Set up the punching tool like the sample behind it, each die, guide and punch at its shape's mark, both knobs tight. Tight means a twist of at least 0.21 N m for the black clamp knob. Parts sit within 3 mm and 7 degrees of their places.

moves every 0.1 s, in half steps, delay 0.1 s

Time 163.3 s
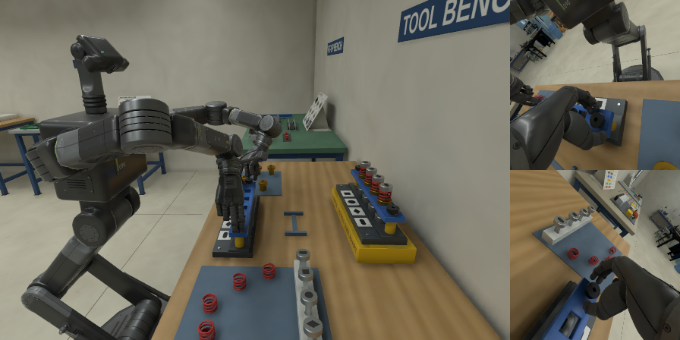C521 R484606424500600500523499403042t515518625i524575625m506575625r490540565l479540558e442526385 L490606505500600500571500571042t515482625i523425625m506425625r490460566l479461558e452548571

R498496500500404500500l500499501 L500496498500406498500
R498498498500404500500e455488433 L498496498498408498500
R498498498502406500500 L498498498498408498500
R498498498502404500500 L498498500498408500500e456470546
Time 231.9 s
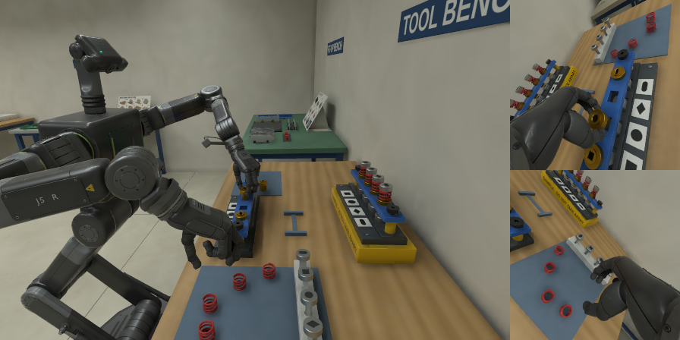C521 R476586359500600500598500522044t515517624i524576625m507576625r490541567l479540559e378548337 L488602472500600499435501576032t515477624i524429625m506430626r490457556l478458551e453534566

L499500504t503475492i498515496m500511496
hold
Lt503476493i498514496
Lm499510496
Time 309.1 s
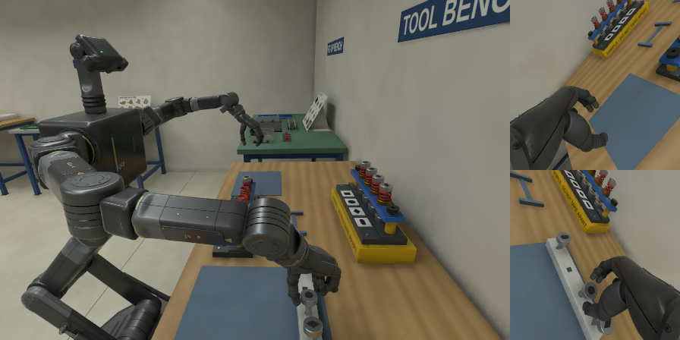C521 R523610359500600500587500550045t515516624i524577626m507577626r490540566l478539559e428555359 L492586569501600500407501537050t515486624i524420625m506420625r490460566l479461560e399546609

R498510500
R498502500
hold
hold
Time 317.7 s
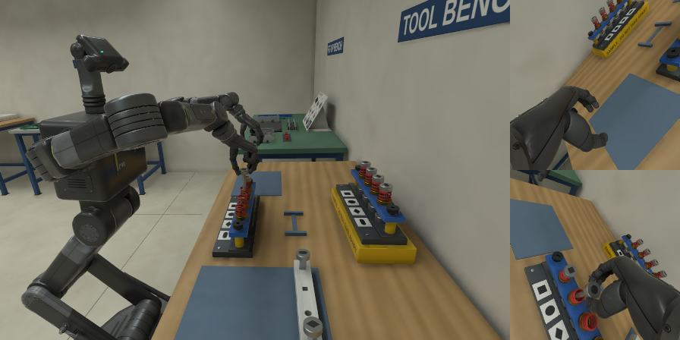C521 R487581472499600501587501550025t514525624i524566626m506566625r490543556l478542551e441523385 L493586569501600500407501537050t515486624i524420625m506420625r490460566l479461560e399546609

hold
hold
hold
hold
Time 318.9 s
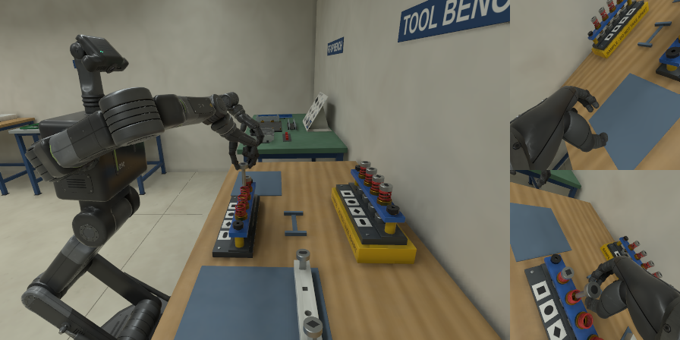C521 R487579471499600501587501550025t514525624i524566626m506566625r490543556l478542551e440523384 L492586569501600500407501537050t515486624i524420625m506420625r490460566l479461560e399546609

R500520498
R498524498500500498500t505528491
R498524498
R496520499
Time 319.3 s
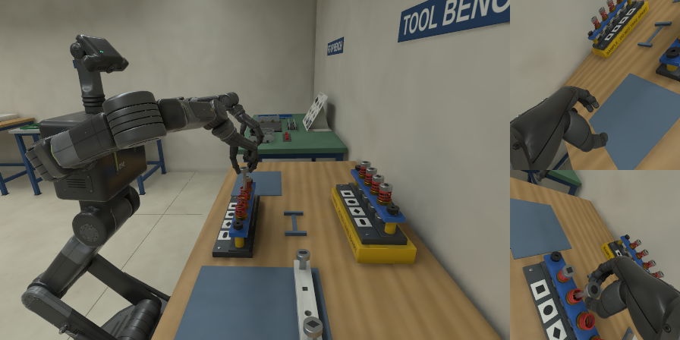C521 R487584471500600500587500550025t516525624i524566626m506566625r490543556l478542551e441525385 L492586569501600500407501537050t515486624i524420625m506420625r490460566l479461560e399546609

R498514498
R498510498
R498508498
R498506498
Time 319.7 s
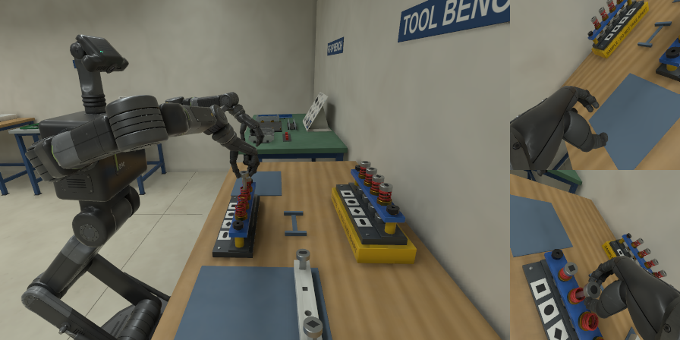C521 R487587471500600500587500550025t516525624i524566626m506565625r490543556l478542551e442526385 L492586569501600500407501537050t515486624i524420625m506420625r490460566l479461560e399546609

R498504498
R498504498
R498504498t502528491m500489496
R498502498
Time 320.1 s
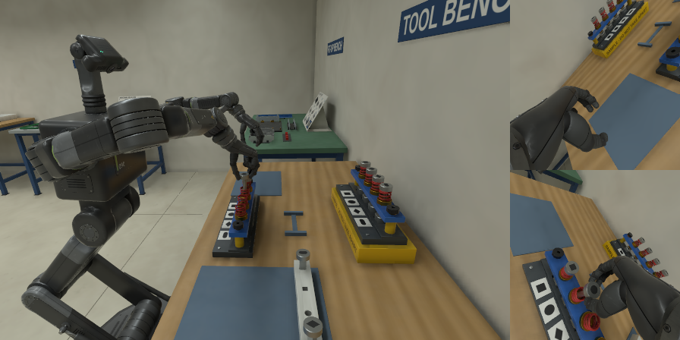C521 R487588472500600500587500550026t516525624i524566626m507565625r490543556l478542551e442527385 L492586569501600500407501537050t515486624i524420625m506420625r490460566l479461560e399546609

R498500498
hold
hold
hold
R498510498
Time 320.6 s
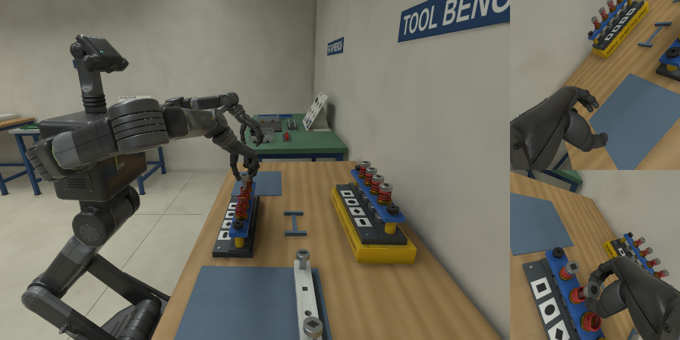C521 R487589472500600500587500550026t515525624i524566626m507566625r490543556l478542551e442527385 L492586569501600500407501537050t515486624i524420625m506420625r490460566l479461560e399546609

R496524499e504510501
R496532497e504510501
R497530496
R498524498
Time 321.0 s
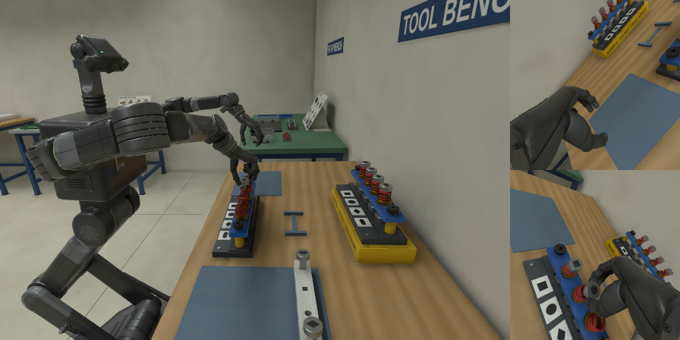C521 R487594471500600500587500550026t515525624i524566626m507566626r490543556l478542551e443530385 L492586569501600500407501537050t515486624i524420625m506420625r490460566l479461560e399546609

R498520498t502522494i498486496m499491497
Rt501507499i499495499m500497499
Rt500499500i500501500m500501500
Rt500499500i500501500
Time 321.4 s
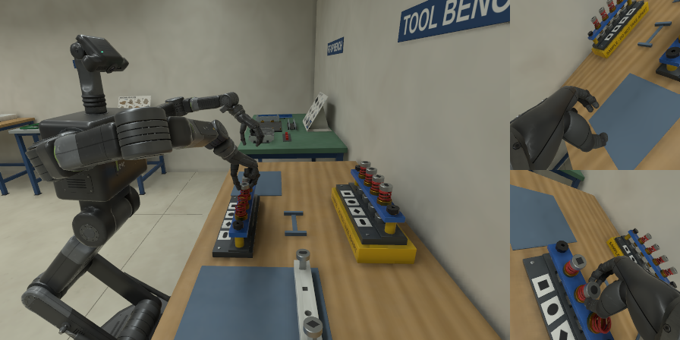C521 R487597472500600500587500550029t515523625i524567626m507567626r490543556l478542551e444531385 L492586569501600500407501537050t515486624i524420625m506420625r490460566l479461560e399546609

Rt500499500i500502500m500502500
Rt500498500i500502500m500502500
Rt500495499i499506499m500506499r500499501l500499501
Rt500493499i500508499m500508499r500499502
R498498498t500496500r500498506l500499504
Ri500503500m500503500r500499504
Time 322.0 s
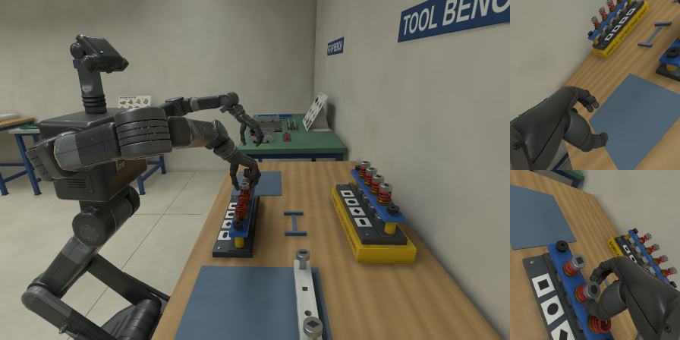C521 R487597471500600500587500550043t515517624i524575625m507575625r490542557l478541552e444531385 L492586569501600500407501537050t515486624i524420625m506420625r490460566l479461560e399546609

Rr500499507l501499506
Rr500499505l501499504
Rt500501500r500499503l501499504
Rr500500501
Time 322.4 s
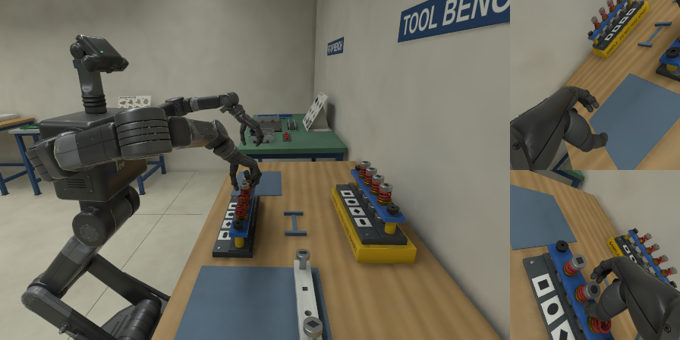C521 R487597471500600500587500550045t515517624i524577625m507576625r490540565l479539558e444531385 L492586569501600500407501537050t515486624i524420625m506420625r490460566l479461560e399546609

Rr500500501
hold
R497484496
R499458494
R511444474500498500500t500499500i500501500m500501500
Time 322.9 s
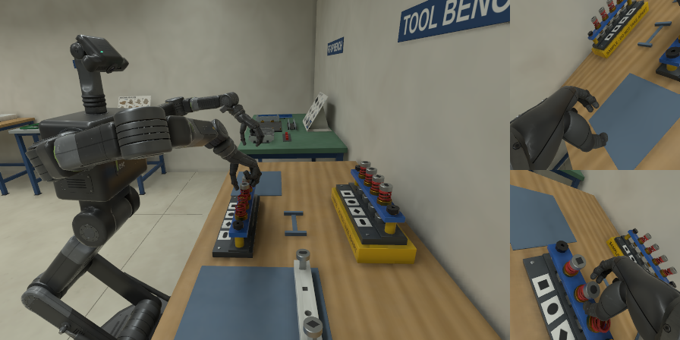C521 R487594471500600500587500550044t515517624i524577625m507576625r490540566l479539560e443530385 L492586569501600500407501537050t515486624i524420625m506420625r490460566l479461560e399546609

R526452440500496500500
R542476410502494500500e466500440
R548498393502492500500
R552512388500490500500
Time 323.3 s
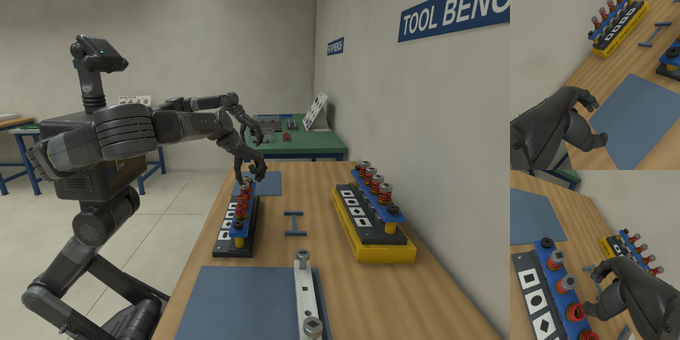C521 R494589456500600500585500553046t515517624i524578625m507577625r490540566l479539560e437529374 L492586569501600500407501537050t515486624i524420625m506420625r490460566l479461560e399546609

R554516390500490500500
R552518392500490500500
R550518392500490500500
R550518388500490500500e480534468
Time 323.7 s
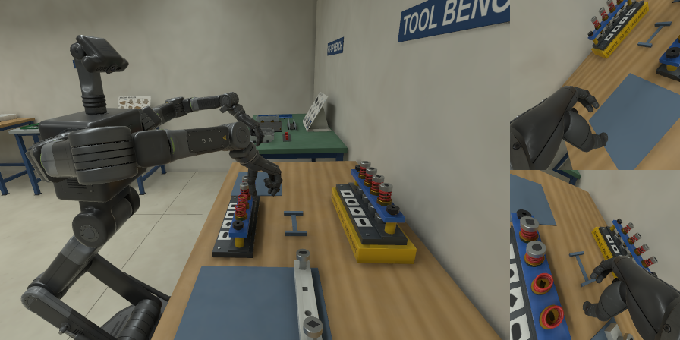C521 R505592435500600500581500559046t515517624i524578625m507577625r490540566l479539560e432537364 L492586569501600500407501537050t515486624i524420625m506420625r490460566l479461560e399547609

R550516388500488498500e485532476
R550516390500490498500e494530487
R550520390500490500500e499532494
R550518392500490500500
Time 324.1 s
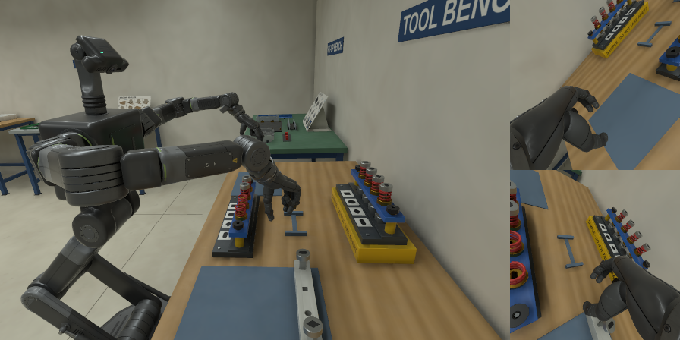C521 R516596413500600501577500564046t515517624i524578625m507577625r490540566l479539560e430544361 L492586569501600500407501537050t515486624i524420625m506420625r490460566l479461560e399547609

R547520397500492498500
R538520410500494498500
R529518432
R515514460
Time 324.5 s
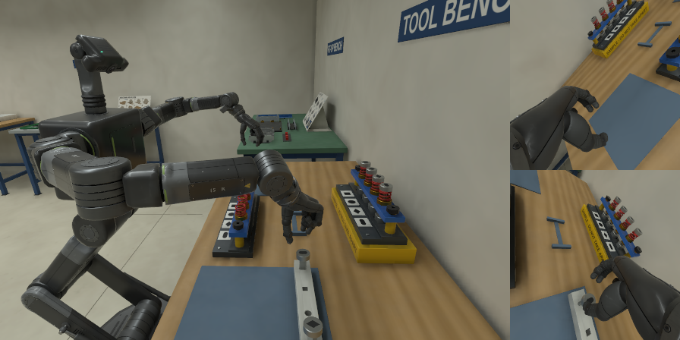C521 R524600395500600501574499567046t515517624i524578625m507577625r490540566l479539560e433550363 L492586569501600500407501537050t515486624i524420625m506420625r490460566l479461560e399546609

R506506483
R499500494
hold
hold
R500508498
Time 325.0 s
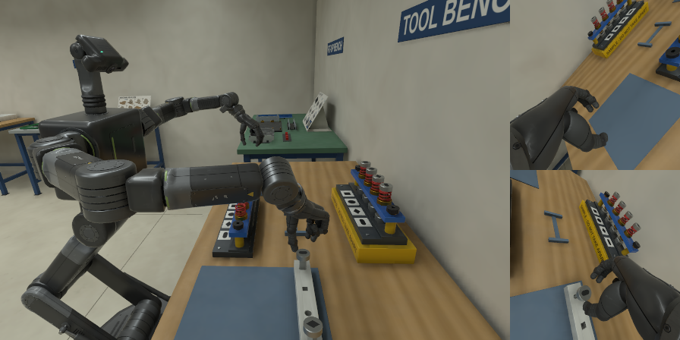C521 R525602393500600501574499568046t515517624i524578625m507577625r490540566l479539560e433551364 L492586569501600500407501537050t515486624i524420625m506420625r490460566l479461560e399546609

R500518498
R500530498
R500532498
R498530498
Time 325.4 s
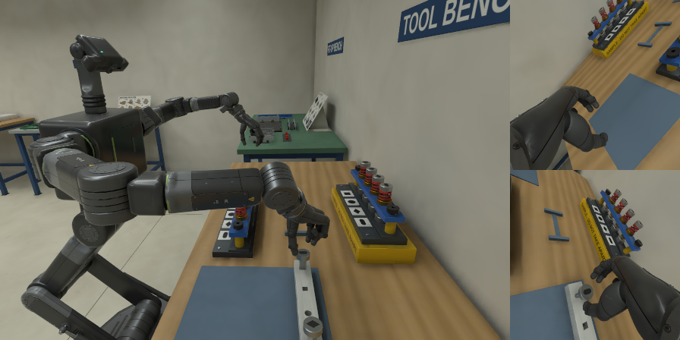C521 R525606393500600501574499568046t515517624i524578625m507577625r490540566l479539560e433554364 L492586569501600500407501537050t515486624i524420625m506420625r490460566l479461560e399546609

R498524498
R496516499
R498508498
R498502498
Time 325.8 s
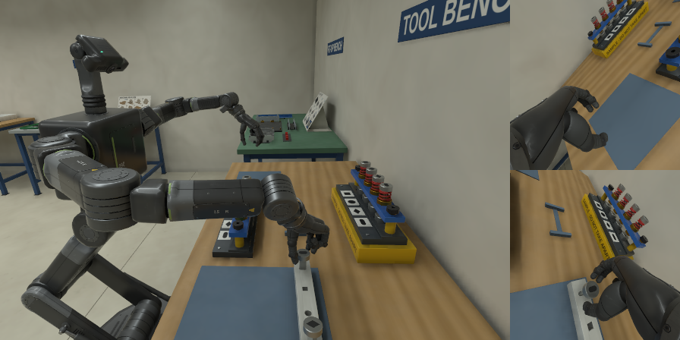C521 R525611393500600501574499567046t515517624i524578625m507577625r490540566l479539560e433556364 L492586569501600500407501537050t515486624i524420625m506420625r490460566l479461560e399546609

hold
hold
Rt500506500i500495500m500495500
Rt500511500i500489500m500489500
Rt500512500i500488500m500488500
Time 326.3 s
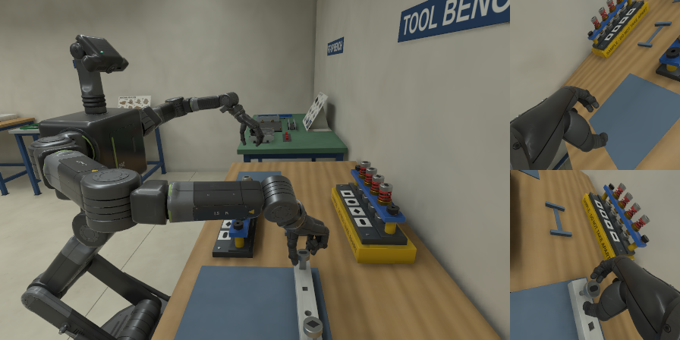C521 R525611393500600501574499567039t515520624i524574625m507574625r490540566l479539560e433556364 L492586569501600500407501537050t515486624i524420625m506420625r490460566l479461560e399546609

Rt500505500i500495500m500495500
Rt501507498i499498499m499499499r500500499l500500499
Rt502518494i499494497m499495497r500500497l500500498
Rt503527490i498488496m499489495l501500497
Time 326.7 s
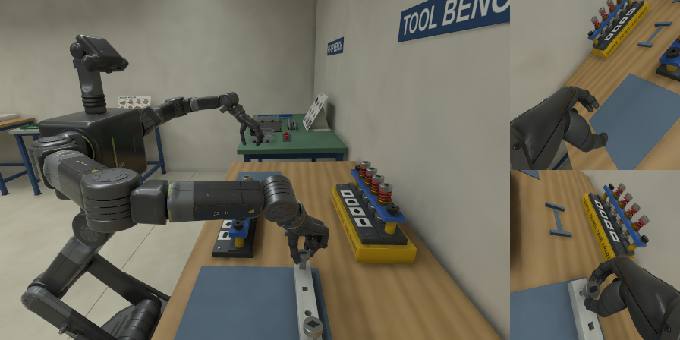C521 R525611393500600501574499567028t515526624i524569625m506568625r490540565l479539559e433556364 L492586569501600500407501537050t515486624i524420625m506420625r490460566l479461560e399546609

Rt502524492i498486496r500500497l501501497
Rt502524492i498483496m500487496r500500497
Rr500500497l501500498
Rm500488496r500500497l500500498
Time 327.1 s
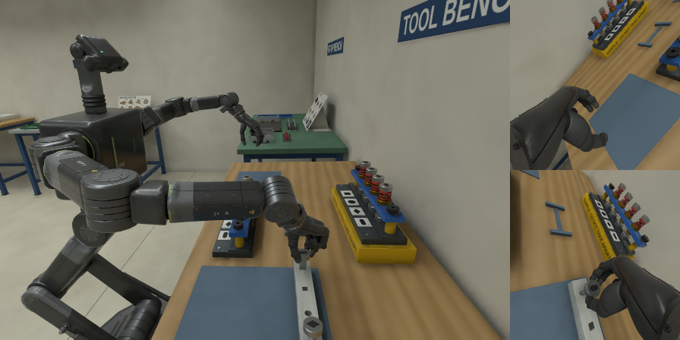C521 R525611393500600501574499567025t515527624i524569625m506567625r490540561l479540556e433556364 L492586569501600500407501537050t515486624i524420625m506420625r490460566l479461560e399546609

R498494500
R498482500t503525491i498485495r500501497l500500498e500486500
R498464500e502476500
R498448498l500501498
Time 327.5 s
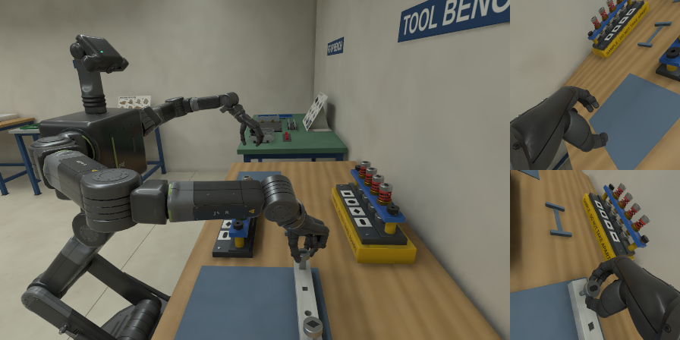C521 R525609393500600501574499568025t515527624i524569625m506567625r490541558l479540553e433554364 L492586569501600500407501537050t515486624i524420625m506420625r490460566l479461560e399546609

R498444498i498485496r499501499
R498454498
R498474500
Rt502525491r500501499l500501499
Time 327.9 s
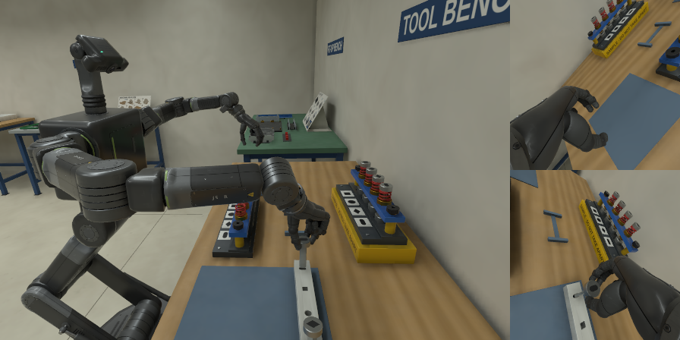C521 R525600393500600501574499567025t515527624i524569625m506567625r490542557l478541552e433550364 L492586569501600500407501537050t515486624i524420625m506420625r490460566l479461560e399546609

hold
hold
R485478512500512500500
R469460528500526500500
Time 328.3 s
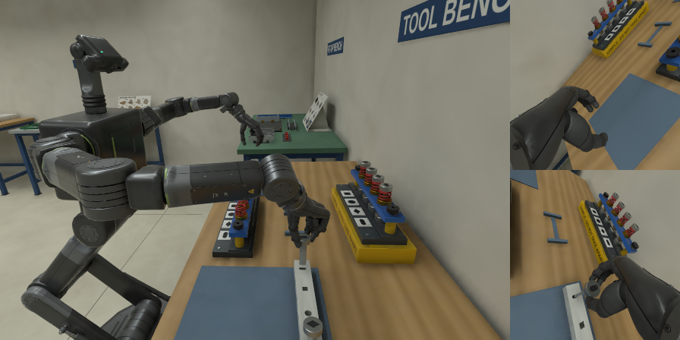C521 R525600393500600501574499567025t514527624i524569625m506567625r490542556l478542551e432549363 L492586569501600500407501537050t515486624i524420625m506420625r490460566l479461560e399546609

R454452547500542498500
R445458556500552500500
R443462560500558500500e468436484
R445466560502562500500e484436500
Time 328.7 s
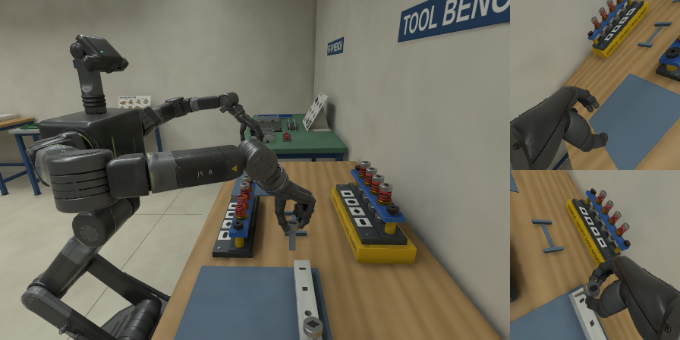C521 R516592403501600500590499543025t514527624i524569625m506567625r490542556l478542551e425539357 L492586569501600500407501537050t515486624i524420625m506420625r490460566l479461560e399546609

R447470558502566500500
R447470558502568500500
R445468558500572498500
R443466560500574498500
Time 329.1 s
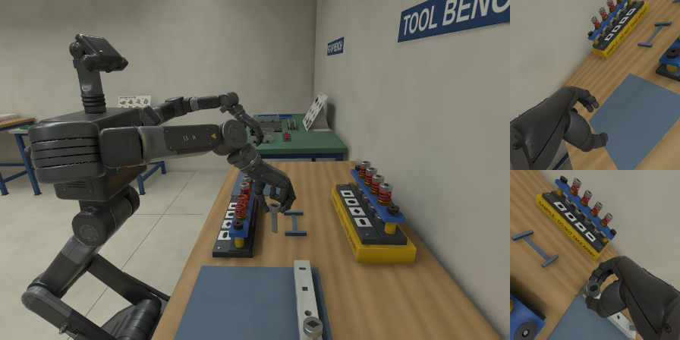C521 R506586415502600500600498499025t514527624i524569625m506567625r490542556l478542551e425528360 L492586569501600500407501537050t515486624i524420625m506420625r490460566l479461560e399546609

R443466560500574498500e537446566
R440466563500574500500e541444579
R436464567500572500500e542448589
R431468572500568502500e541456593
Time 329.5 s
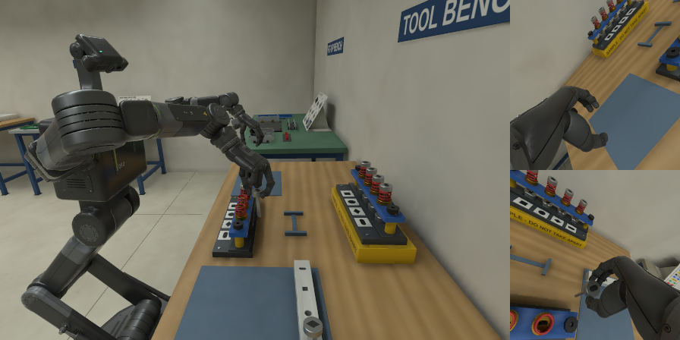C521 R495580427503600499587496451025t514528624i524569625m506567625r490542556l478542551e432518374 L492586569501600500407501537050t515486624i524420625m506420625r490460566l479461560e399546609

R436478565500556502500
R455500544500536502500
R475514522500518502500
R489514506
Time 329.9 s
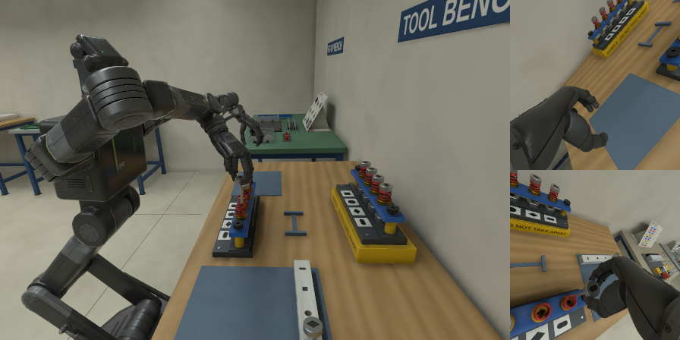C521 R485578439504600498567496426025t514528624i524569625m506567625r490542556l478542551e437514386 L492586569501600500407501537050t515486624i524420625m506420625r490460566l479461560e399546609

hold
R498498500500500502500
hold
hold
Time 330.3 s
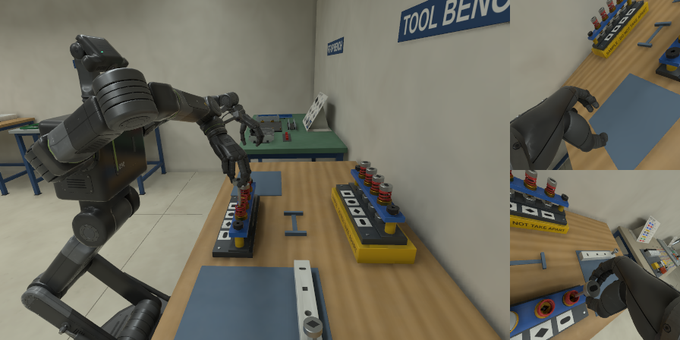C521 R484579439502600498566497425025t514528624i524569625m506567625r490542556l478542551e438515387 L492586569501600500407501537050t515486624i524420625m506420625r490460566l479461560e399546609

R498502500
R498508500502500500500
R498516500
R498522498
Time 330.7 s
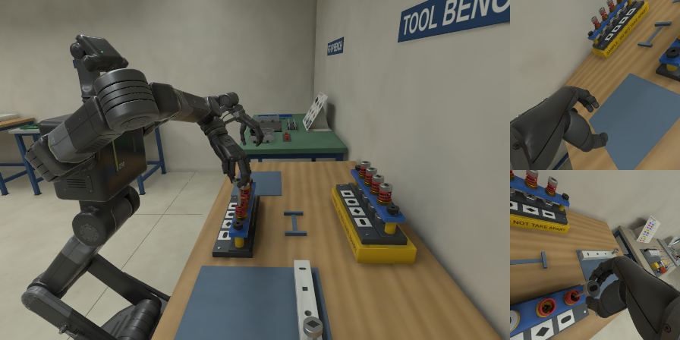C521 R484580440502600498566497425025t514528624i524569625m506567625r490542556l478542551e438516387 L492586569501600500407501537050t515486624i524420625m506420625r490460566l479461560e399546609

R498524498
R498520498
R498514498
R500510498
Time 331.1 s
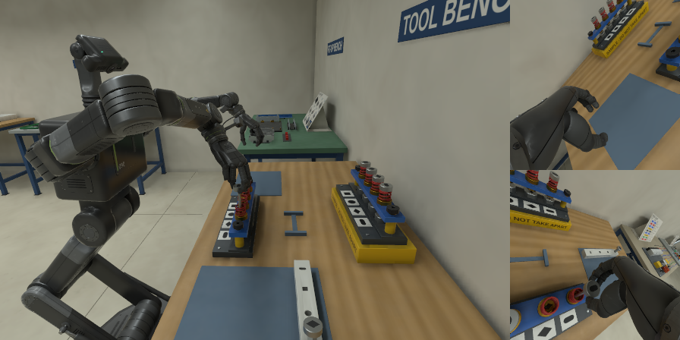C521 R484585440502600498566497425025t514528624i524569625m506567625r490542556l478542551e440518387 L492586569501600500407501537050t515486624i524420625m506420625r490460566l479461560e399546609

R498508498t504525492i498484495r500501500
R498508498
R498506498
R498506498
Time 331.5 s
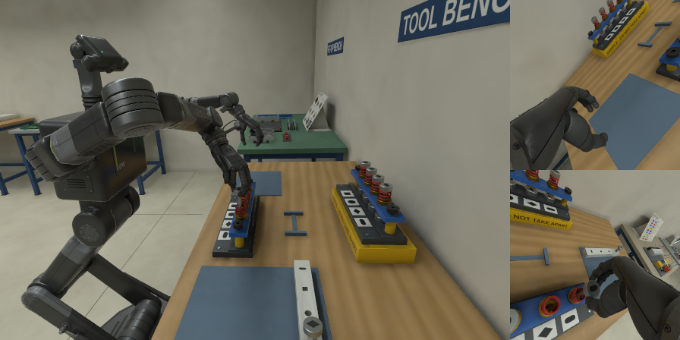C521 R484587440502600498566497425025t515527624i524569625m506566625r490543556l478542551e440519387 L492586569501600500407501537050t515486624i524420625m506420625r490460566l479461560e399546609

R498504498
R498502498
hold
R498498498
